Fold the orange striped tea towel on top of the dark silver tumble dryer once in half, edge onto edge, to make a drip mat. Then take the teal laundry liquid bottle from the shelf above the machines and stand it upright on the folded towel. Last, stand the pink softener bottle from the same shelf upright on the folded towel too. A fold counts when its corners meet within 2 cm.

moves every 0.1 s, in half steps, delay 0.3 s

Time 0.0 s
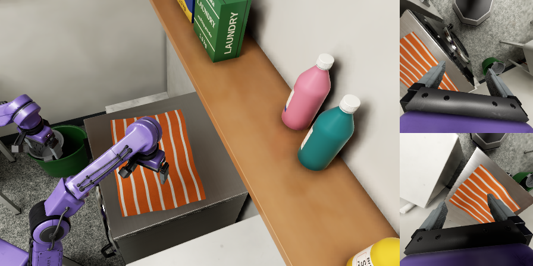C556 R475733366500600500408500539094e415717321 L384751395500600500408500539094e306724380

hold
L501500502
L503504510504502500500
L507510523513504498500
L514516542521506498500
L522520563531508496500e507512514
L530522581540512496500e510518520
L539522599550518493500e510522524
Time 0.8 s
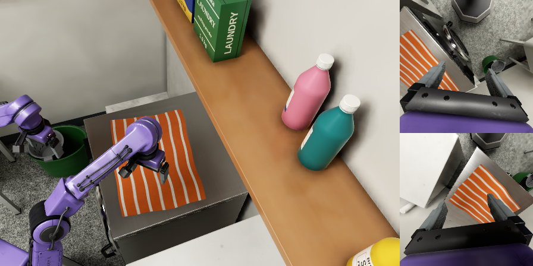C556 R475733366500600500408500539094e415717321 L385752398501600505409499541094e306724380

L548518612559522494500e512524525
L559510622569528491500e513528527
L575496626577534489500e514532529
L588482622586542489500e515536531
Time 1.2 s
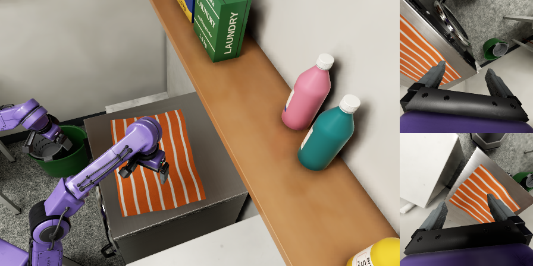C556 R475733366500600500408500539094e415717321 L389755410504597526412491546094e308726383

L604464609590550489500e517540534
L619446589598558490500e517546536
L633432560602566490500e517550536
L644420521607572491500e517554536
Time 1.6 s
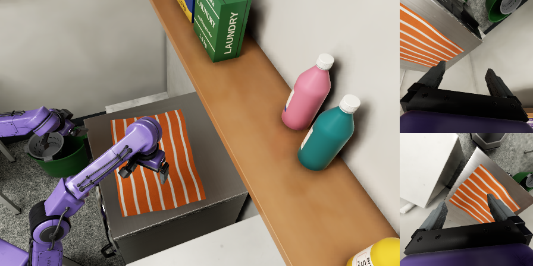C556 R475733366500600500408500539094e415717321 L401755431517577562421473555094e310731387

L651416476609580491500e517558536
L649418428610584493500e517562536
L640428381614588496500e515566535
L623448345616590501500e512570534
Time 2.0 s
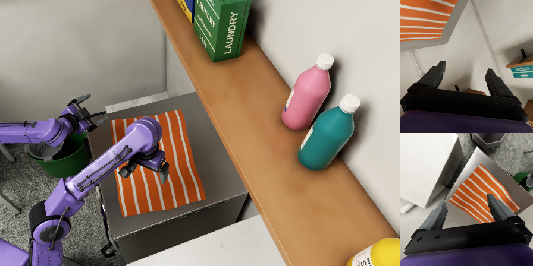C556 R475733366500600500408500539094e415717321 L426742440551527582443439555094e315741394

L599476323619588507500e508572534
L573510311620586513500e505574533
L545542314619580516500e500574531
L519562328613572517500e498572528
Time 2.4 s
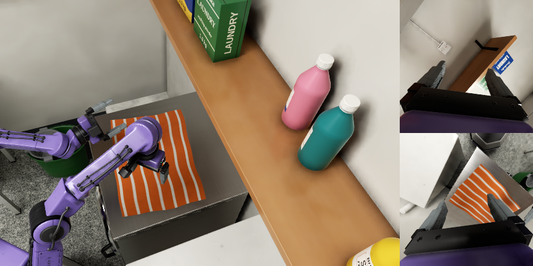C556 R475733366500600500408500539094e416717321 L447732419585483549466410528094e317752399

L498576359604562521500
L484590394597552526500
L476604432594542532500e487558520
L472620465591532536500e486560518
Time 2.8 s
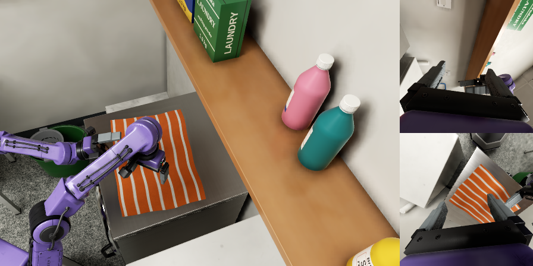C556 R475733366500600500408500539094e415717321 L453740391597477496477405479094e317762404

L470630501588520540500e487556515
L469634533584510541500e490548512
L467628556578502542500e489544510
L464618577571494541500e486540509
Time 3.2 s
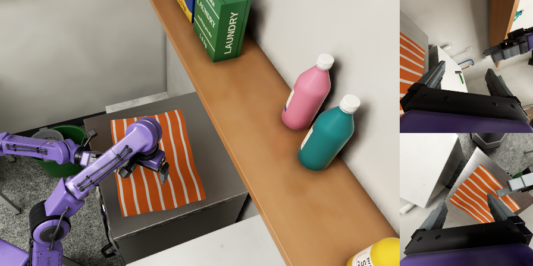C556 R475733366500600500408500539094e415717321 L449758382596506471486424437094e314770406

L460606593566488539500e490536507
L460592601560482537500e489532505
L459578602554480534500e489528505
L461562599548480530500e489526501
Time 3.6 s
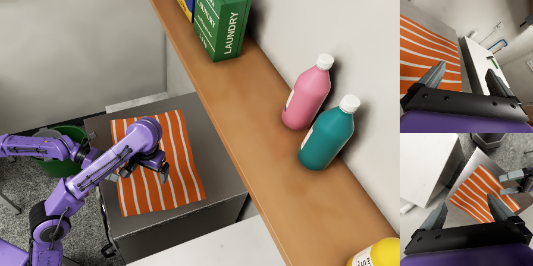C556 R475733366500600500408500539094e415716321 L443778393591538482501455411094e312778408

L461548590542480526500e492520502
L464536577535482521500e496516502
L469526564527484518500e494512501
L476518547520488513500e498510501
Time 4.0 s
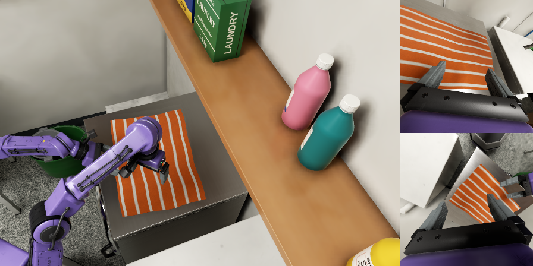C556 R475733366500600500408500539094e415717321 L437790410583556505517484403094e311782409

L485510529512492507500
L492504515506496504500
hold
hold
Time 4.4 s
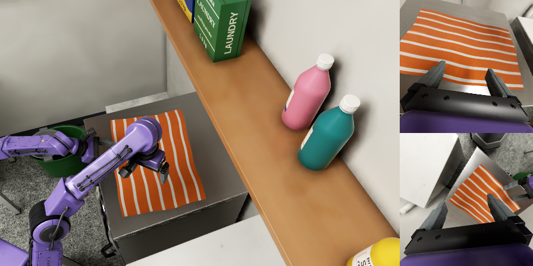C556 R475733366500600500408500539094e415717321 L432794419577561519525499403094e310784409

L500500500
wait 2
L507524501500500500489
L515548504500500500479
L522572505e514538493
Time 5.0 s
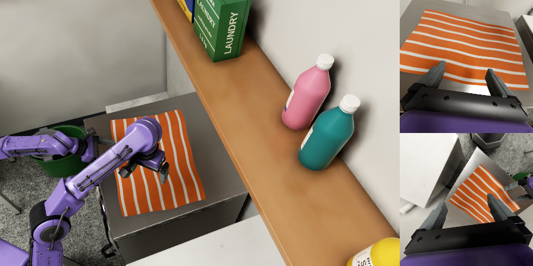C556 R475733366500600500408500539094e416717321 L432794419576562520526500403094e310784409

L523578507e512542492
L515574504e508538494
L508560503e500530496
L502540499
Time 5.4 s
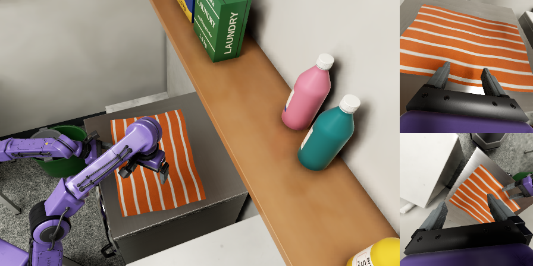C556 R475733366500600500408500539094e415717321 L435803420576562520525500403073e311789408

L497522499
L485512496500500500497
L475510494
L474512497
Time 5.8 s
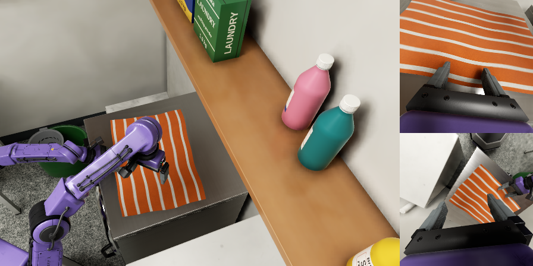C556 R475733366500600500408500539094e415717321 L436810420577561520526500403073e311792408

hold
hold
hold
L500512500500500504503
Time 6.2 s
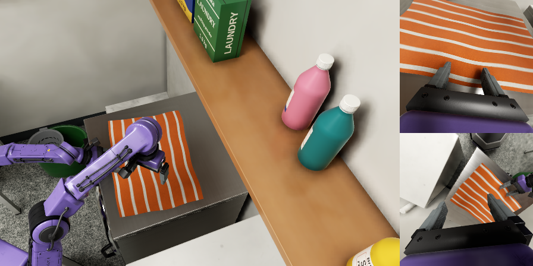C556 R475733366500600500408500539094e415717321 L432810420577560520526500403070e308793408

hold
hold
L500512500499500503497
hold
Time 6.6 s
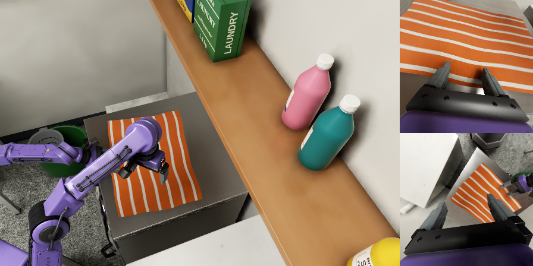C556 R475733366500600500408500539094e415717321 L432810419577560520526500403073e307793409

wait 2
R501502502
R503508505496496500500
R506520508491492500500
R511538514484484499500e515510513 L501512502500500504503
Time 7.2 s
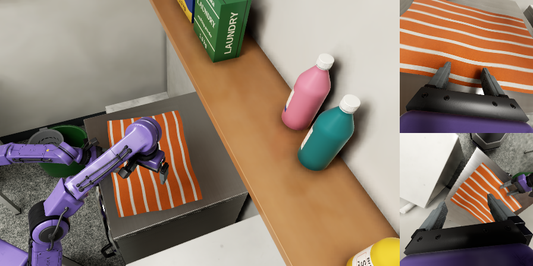C556 R475733366500600500408500539094e415717321 L432810419577560520526500403070e307793409

R519556520475476499500e522514518
R524574526468466498500e527520524 L500512500500500504497
R528586531461458497500e531526532
R531598536458450496500e534532534
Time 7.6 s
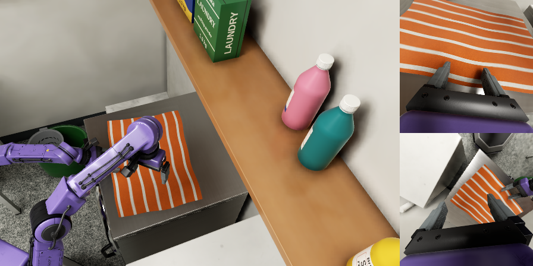C556 R476738367501600493405503532094e417718322 L432810419577561520526500403073e308793409

R534604543454440496500e538538537
R536610551454432496500e542542540
R536614560454424496500e542546542
R534614570454416496500e544552541 L499512503499500503503
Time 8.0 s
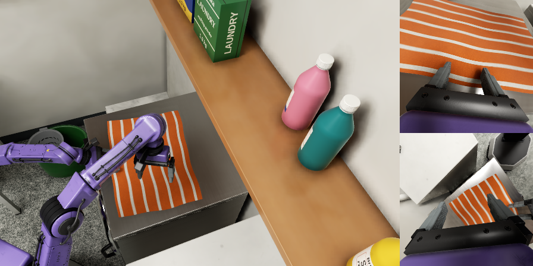C556 R480751371507596474401509509094e421721326 L432810419577561520526500403070e308793409

R532612580458410496500e545556538
R531608592462408496500e546560535
R527604602468406498500e545562534
R523596611474406497500e545564529
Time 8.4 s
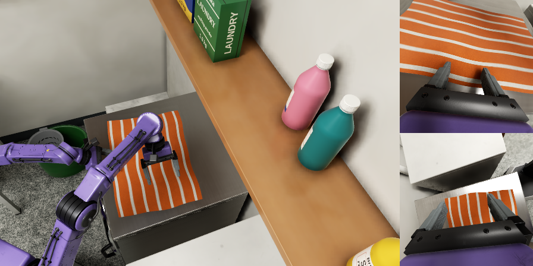C556 R486771383528584454410507458094e430731335 L432810419577561520526500403073e307793409

R517584618480408496500e544566526
R514572620486412494500e543566519 L501512502499500503497
R511556619492416493500e543564515
R513542614496422491500e540560509
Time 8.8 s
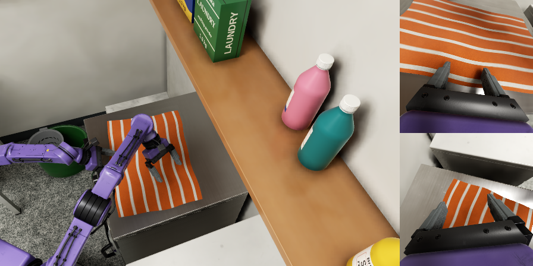C556 R490788400552576462444497417094e437742341 L432810419577561520526500403073e307793409

R514528607501430488500e540558505 L501512502499500503496
R518516596503438488500e536554500 L501512502500500504490
R520504583507448488500e535550499 L501512502499500503503
R525496570507456488500e530546499
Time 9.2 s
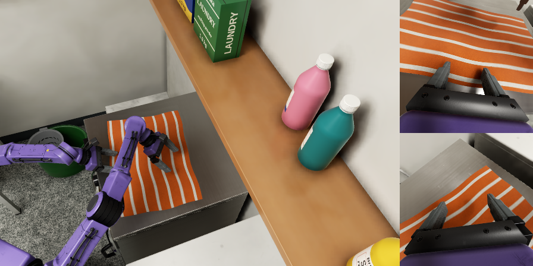C556 R492796419568572486485494401094e443752343 L432810419577561520526500403069e307793409

R530490557509464487500e529538495
R529488546506470486500e523534493
R528486535507478488500e521532492
R524488526504484489500e513524494
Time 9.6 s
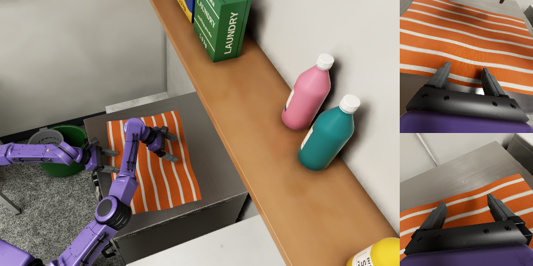C556 R495796431573568507512498401094e448760343 L432810419577561520526500403072e307793409

R519490517503490492500e509518496
R513494509502494495500
hold
R504500503
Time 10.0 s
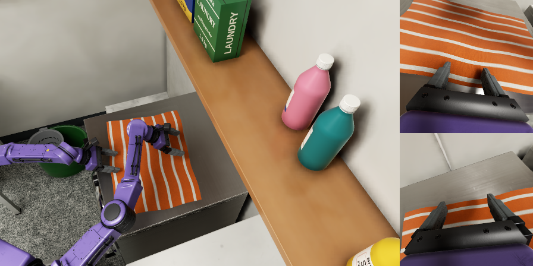C556 R499793436576563517523500403094e451765343 L432810419577561520526500403072e307793409

hold
hold
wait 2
R501504502
R502504504
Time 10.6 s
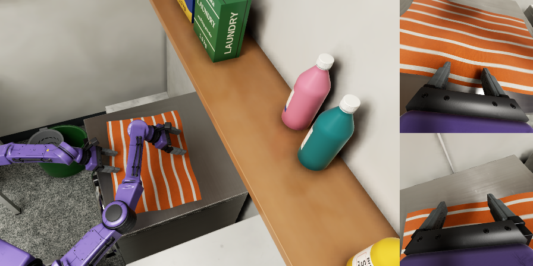C556 R500793436577561519524500403094e451765342 L432810419577561520526500403072e307793409

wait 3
R509526505500498500489 L500508500
R518550509500498500479 L500504500
R525574515
R525582515500498500500
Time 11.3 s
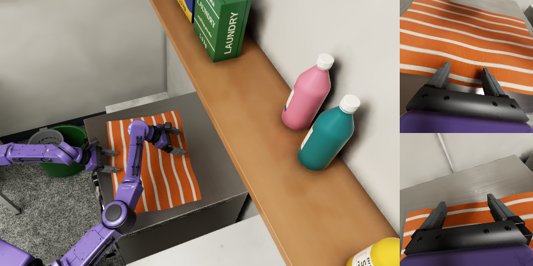C556 R500793436577561519524500403094e451766343 L432810419577561520526500403072e307793409

R517574512 L501504502501500502500
R510562506
R504540503
R500524500 L500504500
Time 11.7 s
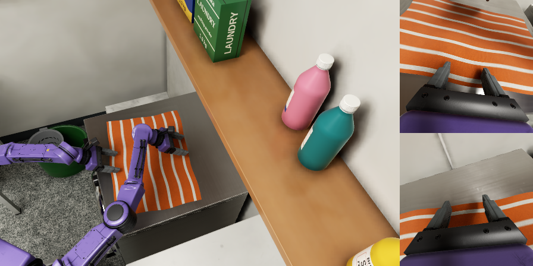C556 R503804438576562519525500403073e451772345 L432810419577561520526499403072e307792409

hold
R500508500500500500490 L500504500501500502490
R498508501499500503490 L500504500501500502490
R498508501499500503490 L498504501501500502490
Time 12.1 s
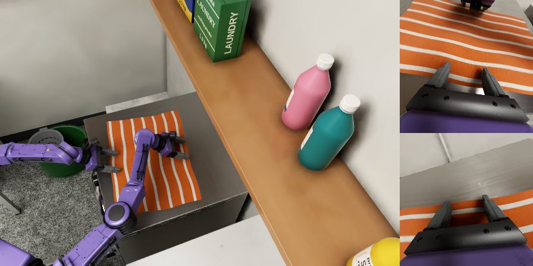C556 R504810439577561520525500403073e451774345 L432810419577561520526500403072e308792409

R496508500499500503490 L496504502498500501490
R496508500500500500490 L496504502498500501490
R494508501500500500490 L496504500498500501490
R496508500499500503490 L496504500501500502490
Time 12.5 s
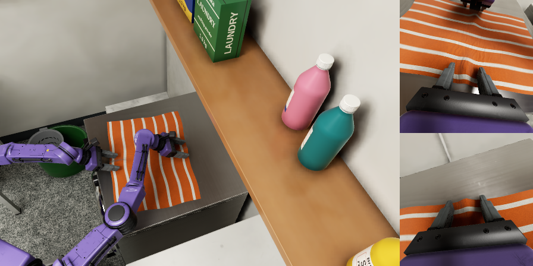C556 R504810439577561520525500403054e451774345 L432810419576561521526500403052e307792409

R496508500499500503490 L496504500501500502490
R496508500499500503490 L496504500501500502490
R496508500499500503490 L496504500501500502490e496506500
R496508500499500503490 L496504500500500500490
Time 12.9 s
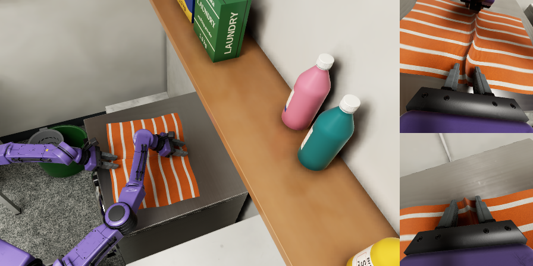C556 R503810439577561520525500403034e451774344 L431810419577561520526500403032e307792409

R497508499499500503490 L496504502498500501490
R497508499500500500490 L499504503498500501494
R500508500500500500493 L499504503499500503494
R500508500498500501494
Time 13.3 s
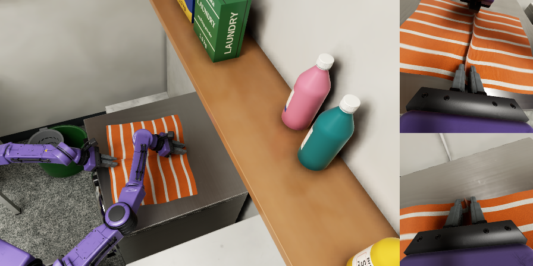C556 R502810438576561520525500403015e451774344 L430810419577561521526500403013e306793409

hold
R503508501499500503500
hold
hold
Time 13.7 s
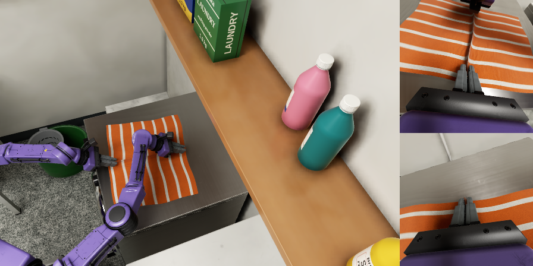C556 R502810438577561520526500403007e452774344 L430810419576561520526500403007e306793409

hold
R503506501 L501502502
R502500499e500496500 L501496502e501496497
R502490499e500486500 L501486502e501486497
R502476499e500472500 L501472502e499470498
R500460500e498458501 L500458500e500456500
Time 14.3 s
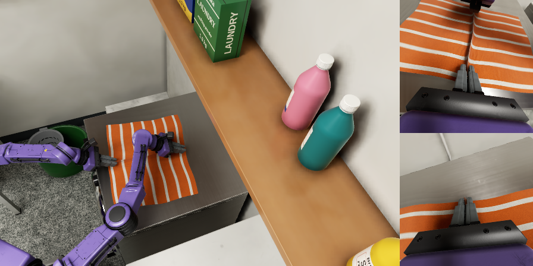C556 R502810438576561520526500403007e452774344 L430810419576562520526500403007e306793409

R497446499e498450501 L499446498e500448500
R498436501e498444501 L499438498e501442502
R500436500e498444501 L500438500e500442500
R500444500e500448500 L500444500e500446500
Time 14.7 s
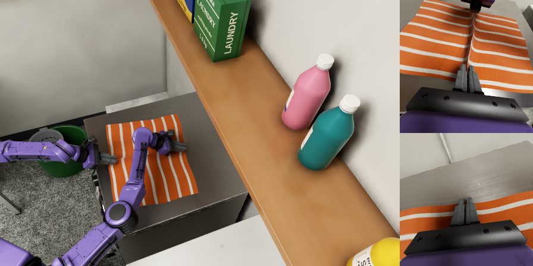C556 R502805438576562520526500403006e452768344 L430804419576562520526500403007e306787409

R500446500e500448500 L500446500e500448500
R500446500e500446500 L500446500e500446500
R500444500e500444500 L500444500e500444500
R500446500e500446500 L499446498e498446501
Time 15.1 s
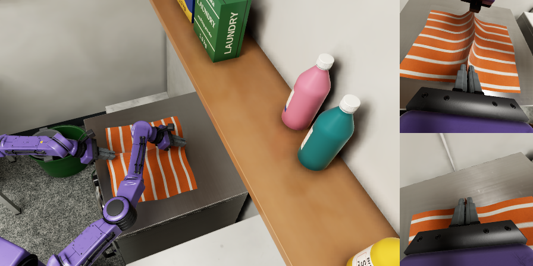C556 R502795438576562520526500403006e452759344 L430795419576562520526500403007e306778409

R499450498e500448500 L499448498e499450498
R502448499e500448500 L500448500e498448501
R500450500e500450500 L500452500e498452501
R500450500e500452500 L500452500e498452501
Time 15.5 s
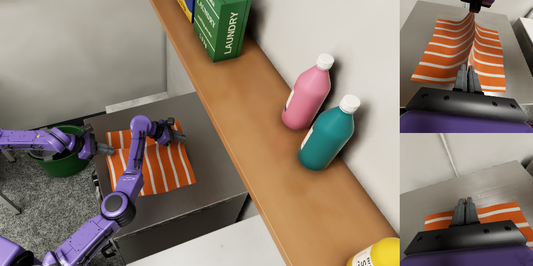C556 R502786438576562520526500403006e452750344 L430786419576562520526500403007e306769409

R500454500e500454500 L500454500e498454501
R500454500e500454500 L500452500e498454501
R500456500e500456500 L500456500e498456501
R499454498e500456500 L500454500e499454498
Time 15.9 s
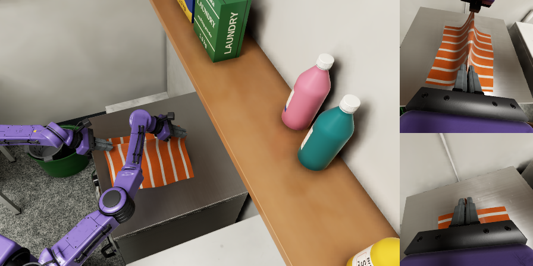C556 R502779438576562520526500403006e452744344 L430779419576562520526500403007e306762409

R499454498e500454500 L500454500e499454498
R499452498e500452500 L500452500e499452498
R500452500e500452500 L499452498e498452501
R500454500e500454500 L499452498e498454501
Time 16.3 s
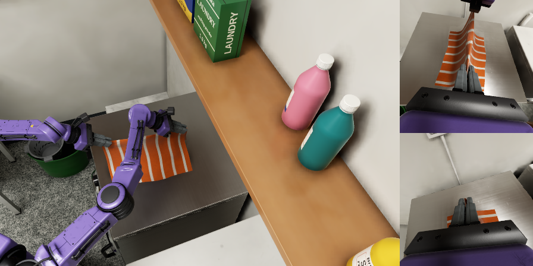C556 R502770438576562520525500403006e452734344 L430770419576562520526500403007e306753409

R500458500e500456500 L497456499e498458501
R500458500e500458500 L498458501e498460501
R500458500e500460500 L500460500e498460501
R500458500e500460500 L500460500e500460500
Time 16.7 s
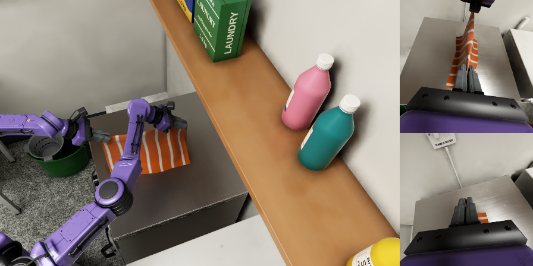C556 R502763438576562520525500403006e452727344 L430762419576562520526500403007e306745409

R500458500e500458500 L500458500e500458500
R500456500e500456500 L500456500e500456500
R500454500e500454500 L500452500e500454500
R497452499e500452500 L499452498e500452500
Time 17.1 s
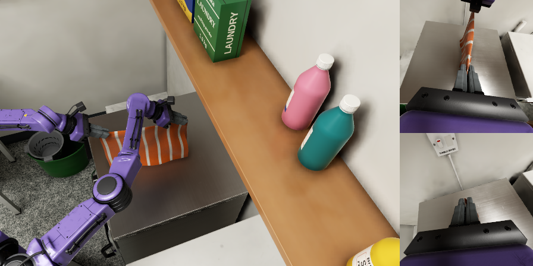C556 R502756438576562520526500403006e452720344 L430756419576562520526500403007e306739409

R499454498e500454500 L499454498e499454498
R499460498e500456500 L499460498e499456498
R500470500e501464502 L500470500e497466499
R500482500 L500482500
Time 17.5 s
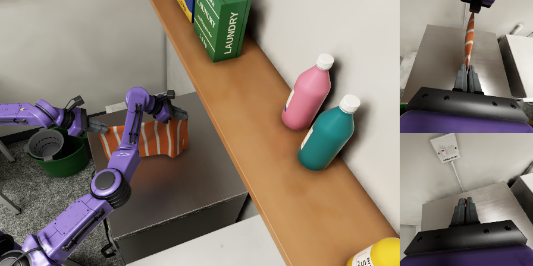C556 R502749438576562520526500403006e452712344 L430748419576562520526500403007e306731409

hold
hold
hold
hold
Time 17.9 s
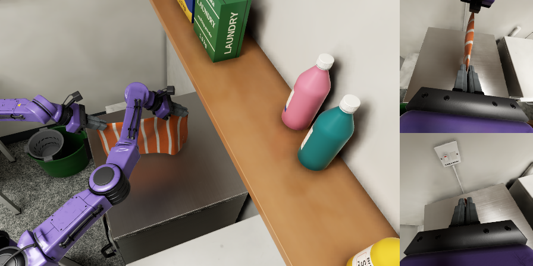C556 R502745438576562520525500403006e452708344 L430744419576562520526500403007e306727409

hold
hold
hold
hold
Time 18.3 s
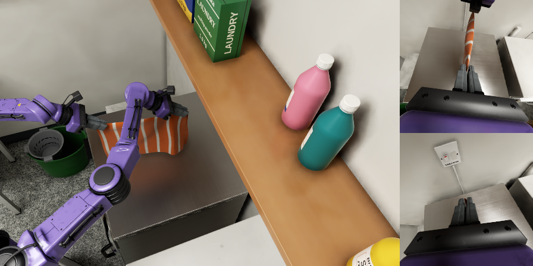C556 R502745438576562520525500403006e452708344 L430744419576562520526500403007e306726409

hold
hold
hold
hold
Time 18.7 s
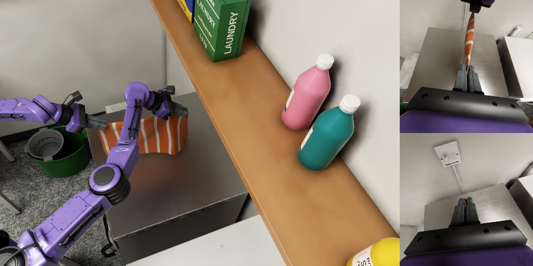C556 R502745438576562520526500403006e452708344 L430744419576562520526500403007e306726409

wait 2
R506518495 L505520496
R513540489 L513542489
R519566471 L519568471e513534489
R523582456 L525580455e517542485
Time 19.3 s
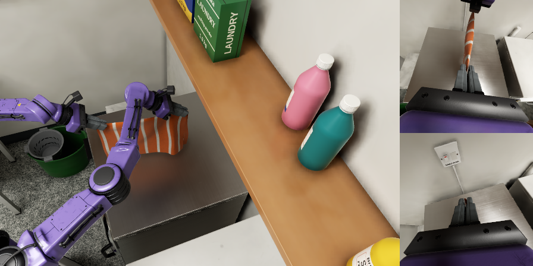C556 R502745438576562520526500403006e452708344 L430744419576562520526500403007e306727409

R525586437 L524586435500502500500e518548482
R523588424 L523586424e520546481
R522586418 L521586419e521548479
R520588417 L520586417499502498500e524552475
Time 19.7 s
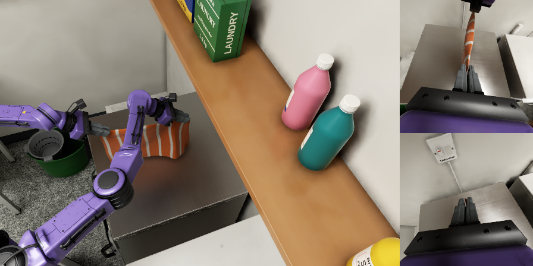C556 R505753435576561520526500403006e456710340 L433753416576562520526500403007e308731408

R520588417 L520586417499504498500e524554471
R521586419 L520588417e525554468
R521586419 L521586419e527552465
R521586419 L520588417500502500500e530552461
